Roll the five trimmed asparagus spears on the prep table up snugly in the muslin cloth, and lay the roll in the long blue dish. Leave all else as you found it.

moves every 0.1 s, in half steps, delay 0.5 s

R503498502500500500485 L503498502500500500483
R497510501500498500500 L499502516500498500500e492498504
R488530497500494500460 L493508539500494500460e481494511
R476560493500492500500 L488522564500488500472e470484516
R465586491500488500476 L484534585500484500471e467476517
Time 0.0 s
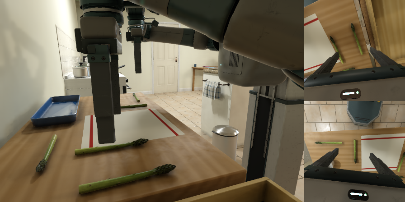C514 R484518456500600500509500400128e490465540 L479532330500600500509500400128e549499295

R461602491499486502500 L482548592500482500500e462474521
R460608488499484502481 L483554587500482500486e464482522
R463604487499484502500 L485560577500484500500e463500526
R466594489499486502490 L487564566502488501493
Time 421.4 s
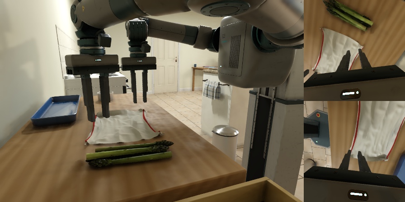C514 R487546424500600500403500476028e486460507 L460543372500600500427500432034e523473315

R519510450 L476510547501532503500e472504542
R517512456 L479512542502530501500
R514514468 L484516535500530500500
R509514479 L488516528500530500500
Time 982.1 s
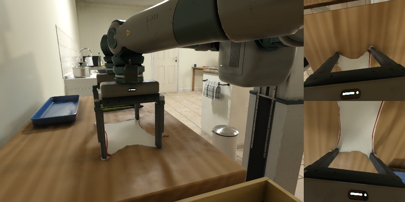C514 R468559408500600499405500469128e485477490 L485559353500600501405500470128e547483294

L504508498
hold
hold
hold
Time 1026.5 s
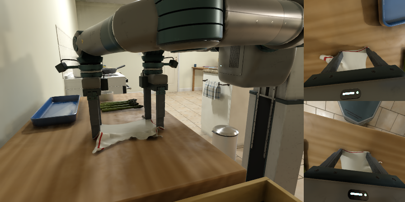C514 R500559400500600500536500407098e486479483 L454559387500600500477500597095e513486326

hold
hold
R507508504501500498497
hold
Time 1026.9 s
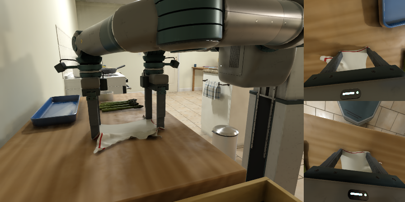C514 R500559401499600500535500406098e486479483 L453559386500600500476500597099e513486326

hold
hold
hold
R505508503501500498504 L498506499499500502503
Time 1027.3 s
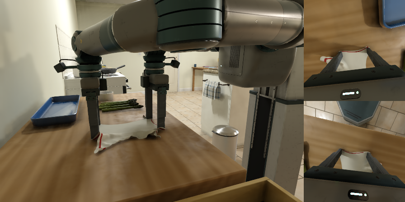C514 R501559401499600500534500406100e486479483 L453559386500600500476500597099e513486327

L499506497
R506506502501500498506 L499508497500500500505
R507508500 L501508496
R506508499501500498505 L501506496500498500504
R506508499
R506506499 L501508496
hold
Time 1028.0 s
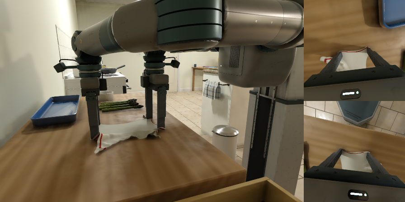C514 R501559401499600500534500406101e486479483 L453559386500600500476500597101e513486327

L501508496
R504508501
hold
hold
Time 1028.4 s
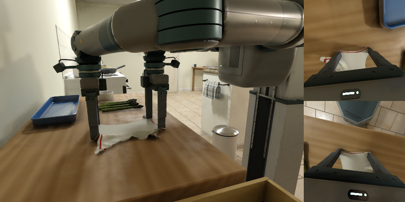C514 R501559401500600500534500406108e486479483 L453559386500600500475500597108e513486327

R504508501500500500504 L501508496499500502504
R506506499 L502508494
R505508496498500499506 L503508492498500499504
L503508492
R504506498499500497504 L503508492498498499504
R503508495 L503508492
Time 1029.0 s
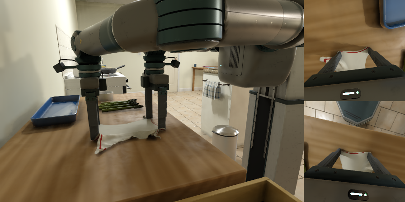C514 R501559401500600500534500406109e486479483 L453559386500600500475500597108e513486326

L503508492
hold
R503506499
hold
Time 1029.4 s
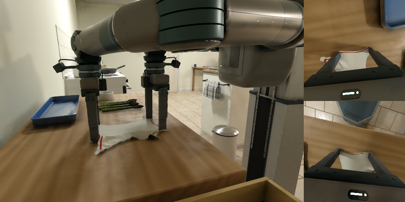C514 R501559400499600500534500406116e486479482 L453559385500600500475500597115e513486326

hold
R503506499498500499503 L502508497497500501504
R504508498
R504508498500502500504 L502508497498500499503
R504506498 L502508494
